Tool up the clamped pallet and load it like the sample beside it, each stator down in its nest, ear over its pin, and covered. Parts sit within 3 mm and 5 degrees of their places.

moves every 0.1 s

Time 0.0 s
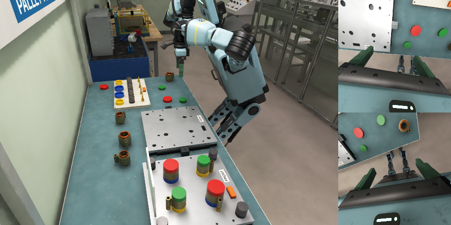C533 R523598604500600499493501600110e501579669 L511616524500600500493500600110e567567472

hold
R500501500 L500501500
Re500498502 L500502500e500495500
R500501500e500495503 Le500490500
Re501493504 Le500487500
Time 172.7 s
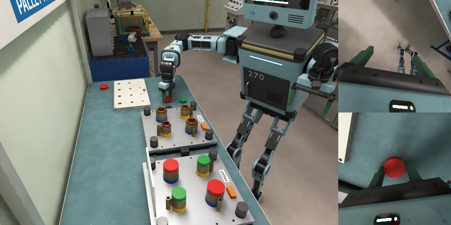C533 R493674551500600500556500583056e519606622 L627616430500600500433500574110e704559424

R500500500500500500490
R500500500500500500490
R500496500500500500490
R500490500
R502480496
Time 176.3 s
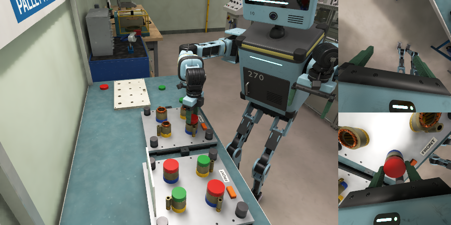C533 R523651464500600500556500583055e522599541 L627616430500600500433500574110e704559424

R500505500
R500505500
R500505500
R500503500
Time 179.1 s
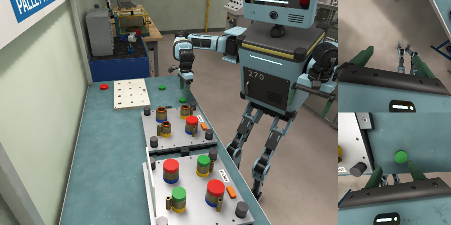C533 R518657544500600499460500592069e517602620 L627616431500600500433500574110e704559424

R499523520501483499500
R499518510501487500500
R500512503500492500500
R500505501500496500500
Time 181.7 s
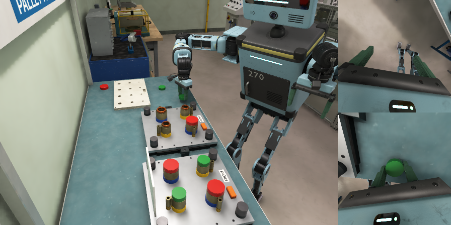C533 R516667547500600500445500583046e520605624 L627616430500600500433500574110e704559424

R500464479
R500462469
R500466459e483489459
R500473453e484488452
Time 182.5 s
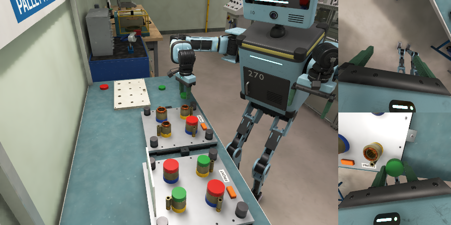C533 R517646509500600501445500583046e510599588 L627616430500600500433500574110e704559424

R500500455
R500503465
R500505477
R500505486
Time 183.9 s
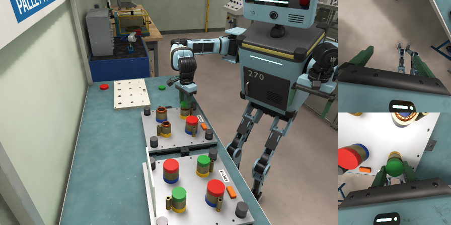C533 R516650494500600500445500583046e511600571 L627616430500600500433500574110e704559424

R500505500
R500505500
R500505500
R500506500
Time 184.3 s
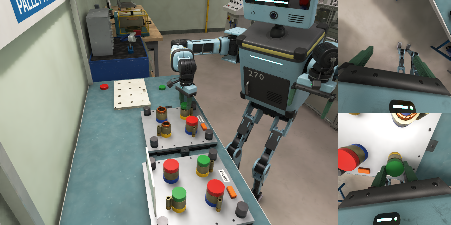C533 R516652494500600500445500583046e511601571 L627616430500600500433500574110e704559424

R500504500e500498500
hold
hold
hold
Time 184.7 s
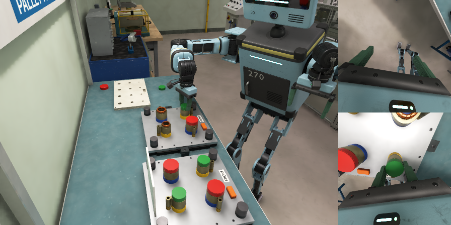C533 R516653494500600500445500583046e511601571 L627616430500600500433500574110e704559424

R500500500500500500521
hold
hold
hold
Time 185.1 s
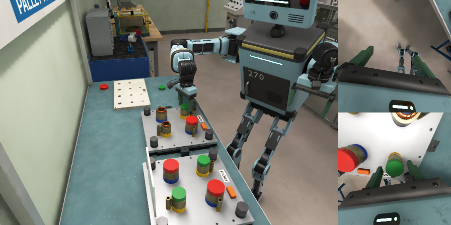C533 R516653494500600500445500583067e511601571 L627616430500600500433500574110e704559424

R500496500
R500489500
R499483505500502500500
R496480513500504500500
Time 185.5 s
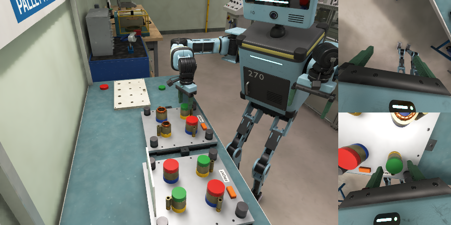C533 R516649495500600500446500584067e511599572 L627616430500600500433500574110e704559424

R490482527500507500500
R486490543500510500500
R482496555500511500500
R481499558500511500500
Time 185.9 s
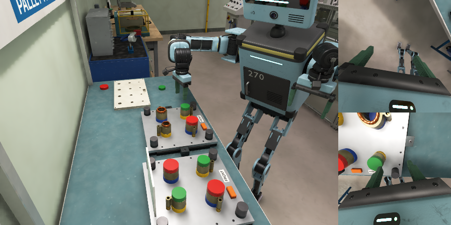C533 R510644512500600500457500590067e510598589 L627616430500600500433500574110e704559424

R481500557500511500500
R482500556500511499500
R481501557500511499500
R481502557501511500500
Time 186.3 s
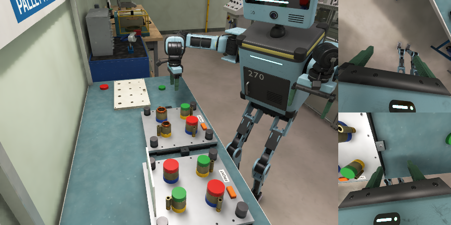C533 R502644537500600499473501596067e515599613 L627616430500600500433500574110e704559424

R481504557501512500500
R482507557500512500500
R481510556500511500500
R481512555500511500500
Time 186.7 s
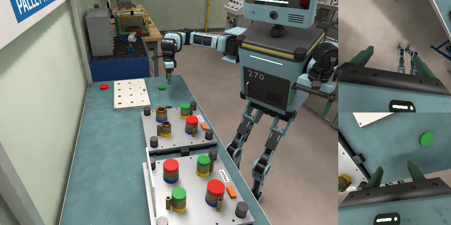C533 R494647562500600499490501600067e525600633 L627616430500600500433500574110e704559424

R482516555501511500500
R483521552501511500500
R485525544500511500500
R489526533500512500500e513503514
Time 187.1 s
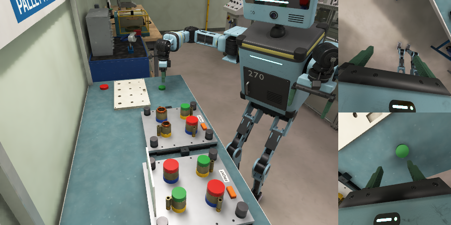C533 R487655585500600499507500600067e535600645 L627616430500600500433500574110e704559424

R494523521500510500500e507504507
R497518510500508500500e502502503
R498511503500505501500e500500501
Re499500500
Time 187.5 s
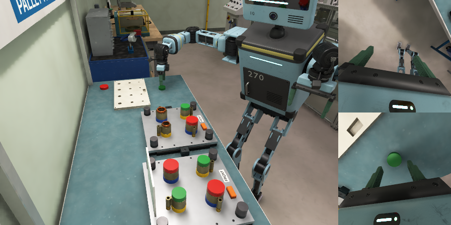C533 R485663591500600499519500598067e537601647 L627616430500600500433500574110e704559424

hold
hold
hold
R499513501
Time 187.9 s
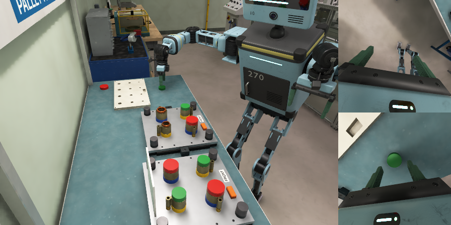C533 R485664591499600500520501598067e537601647 L627616430500600500433500574110e704559424

R497525501500501500500
R498526501
R499519500500500500500
R500510500
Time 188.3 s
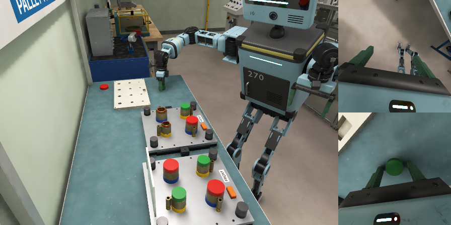C533 R484674591500600500520500598067e536601645 L627616430500600500433500574110e704559424

R501503500
hold
hold
R500500500500500500460
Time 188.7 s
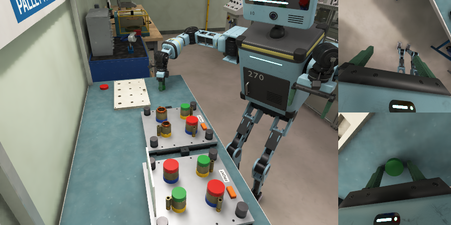C533 R484675591500600500520500598066e536602645 L627616430500600500433500574110e704559424

R500500500500500500460
R500500500500500500460
R500500500500500500460
R500499500500500500490
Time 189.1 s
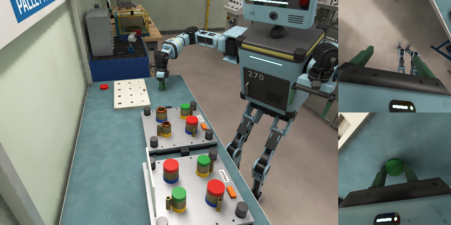C533 R484674591500600500520500598045e536602645 L627616430500600500433500574110e704559424

R500493500500500500490
R500484498500500500490
R502475492
R505467484
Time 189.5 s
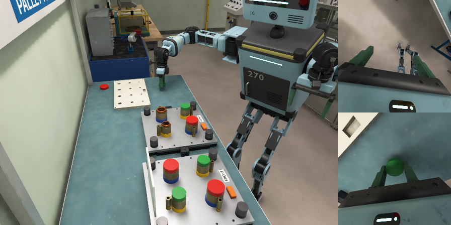C533 R484668590500600500521500598045e536601646 L627616430500600500433500574110e704559424

R509464470
R514464458
R516468450
R517473445e473498469
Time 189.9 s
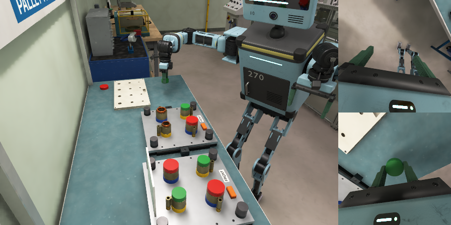C533 R491651570500600500520500598045e530601639 L627616430500600500433500574110e704559424

R518479443e472494462
R518482443
R519487443
R519489442
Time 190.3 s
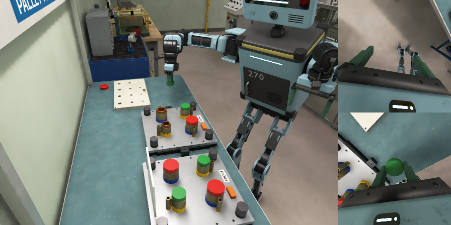C533 R498645548500600500520500598045e518599621 L627616430500600500433500574110e704559424

R519491441e480494448
R519493440500500500500e483493445
R519495440e487495443
R519497441e492496444
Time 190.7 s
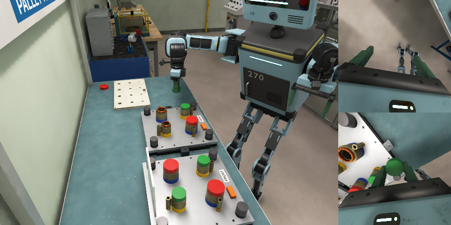C533 R507641518500600501521499598045e510597597 L627616430500600500433500574110e704560424

R519498441e497494443
R519500441
R519501440
R520501440
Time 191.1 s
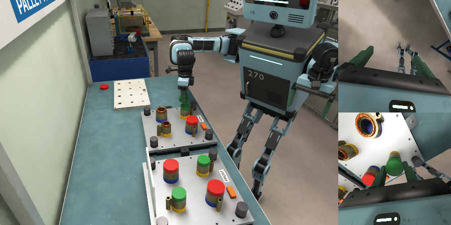C533 R516641492501600501521499598045e511595571 L627616430500600500433500574110e704559424

R519500441
R518499443
R515499450
R512500461499500501500
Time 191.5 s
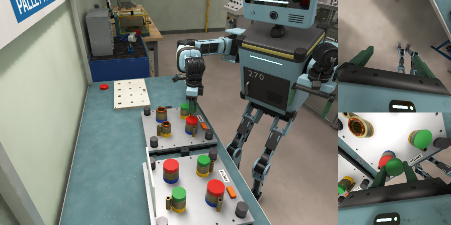C533 R523641471501600501521499598045e519594547 L627616430500600500433500574110e704559424

R508500473
R504499483
R501499492
hold
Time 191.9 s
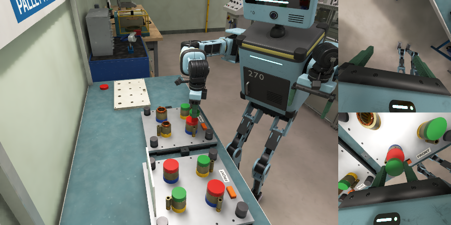C533 R525641462500600500521500598045e523594539 L627616430500600500433500574110e704559424

hold
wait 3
R501500501
hold
hold
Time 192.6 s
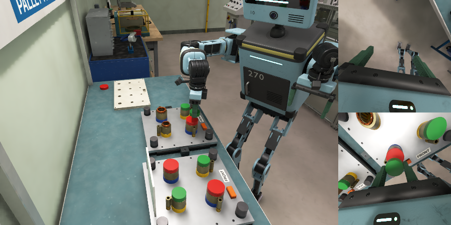C533 R525641462500600500520500598045e523594539 L627616430500600500433500574110e704559424

hold
B501499501
B502495503
R499501500 B503490506
B505485508
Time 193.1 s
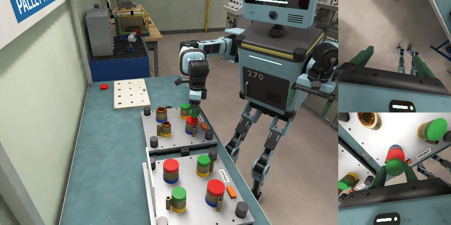C533 R524641462500600500520500598045e521594539 L627616431500600500432500573110e703559426

B507481511
R499500500 B509477514
B510474516
B511470518
